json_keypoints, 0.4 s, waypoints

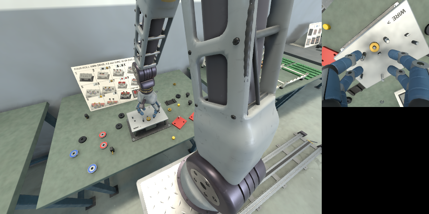R 649 61 126, -1 1 -100, 57 82 1, 50, tips 18 -33 147, 18 33 147, -18 33 147, -18 -34 146. Base. Head -24 48. Camera 268 158 593, 61 -27 -74, -41 -91 0
{"arm": {"points": [650.4, 59.7, 246.1, 629.0, 32.5, 125.9, 669.3, 90.4, 126.3], "thumb": [18.4, -33.5, 146.7], "index": [18.4, 33.0, 146.8], "middle": [-18.4, 33.4, 146.7], "ring": [-18.4, -34.4, 146.4]}, "base": [0.0, 0.0, 0.000], "head": [-0.420, 0.836]}

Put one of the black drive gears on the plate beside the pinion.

{"arm": {"points": [659.5, 132.6, 268.5, 633.5, 109.9, 148.3, 684.3, 158.9, 148.8], "thumb": [18.4, -33.0, 147.2], "index": [18.4, 33.8, 146.8], "middle": [-18.4, 32.9, 146.7], "ring": [-18.4, -33.4, 146.3]}, "base": [0.0, -0.1, 0.000], "head": [-0.423, 0.836]}
